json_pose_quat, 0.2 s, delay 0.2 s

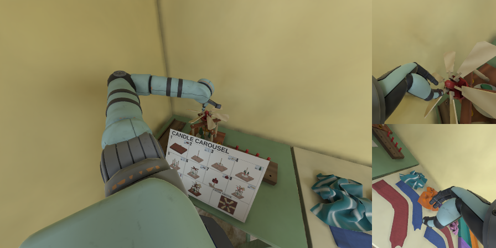R 482 -417 334, 9 -3 -100, 80 59 5, 32, tips 13 17 104, 20 61 105, 6 62 105. L 396 520 286, 0 20 -98, -76 -64 -13, 6, tips 13 -26 105, 13 -52 106, 5 -37 62. Base. Head 61 41. Camera 53 74 678, 34 66 -67, 87 -48 -4
{"right": {"position": [0.482, -0.417, 0.334], "rotation": [0.045, 0.451, 0.891, 0.008], "gripper": 0.032, "thumb": [0.013, 0.017, 0.104], "index": [0.020, 0.061, 0.105], "middle": [0.006, 0.062, 0.105]}, "left": {"position": [0.396, 0.520, 0.286], "rotation": [0.092, -0.905, 0.413, 0.043], "gripper": 0.006, "thumb": [0.013, -0.026, 0.105], "index": [0.013, -0.052, 0.106], "middle": [0.005, -0.037, 0.062]}, "base": [0.000, 0.000, 0.000], "head": [1.066, 0.718]}

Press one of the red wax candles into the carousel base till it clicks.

{"right": {"position": [0.483, -0.417, 0.334]}, "left": {"position": [0.367, 0.551, 0.288], "gripper": 0.012, "thumb": [0.013, -0.022, 0.105], "index": [0.012, -0.056, 0.106], "middle": [0.005, -0.037, 0.063]}}
